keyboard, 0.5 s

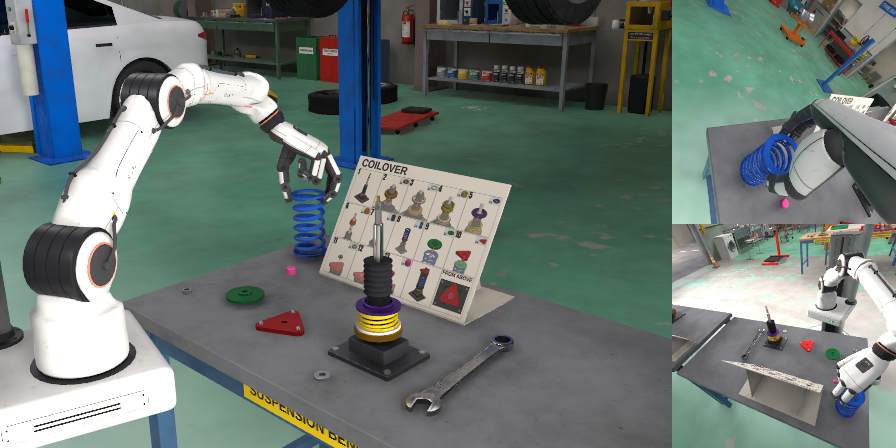R -79 509 1821, -1 100 -1, 100 1 -2, 70, tips 21 19 177, 33 111 178, 9 110 178, -14 58 81, -31 58 73. Camera 1391, -1 31 95, 100 2 0

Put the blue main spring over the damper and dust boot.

> a15 r85 s67 q3 x15 ring 0 2 0 little -1 1 -1
